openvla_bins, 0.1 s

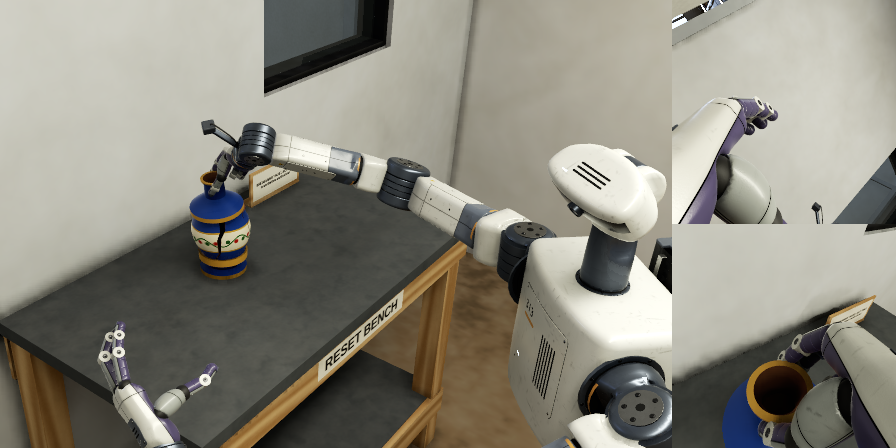R -275 -91 1752, -52 70 48, 0 -57 82, 39, tips 15 18 124, 24 71 125, 6 73 125, -10 43 56, -22 42 51. L -236 172 1076, 26 -76 59, 89 43 16, 96, tips 16 22 117, 21 -116 118, 4 -117 119, -13 -117 116, -28 -114 95. Base. Camera 1879, 4 -87 -49

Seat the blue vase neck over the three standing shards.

129 128 129 128 128 128 65 128 128 128 128 128 128 128 128 128 128 128 128 128 128 128 128 128 128 128 128 128 255 128 128 128 128 128 128 128 128 128 128 128 128 128 128 128 128 128 128
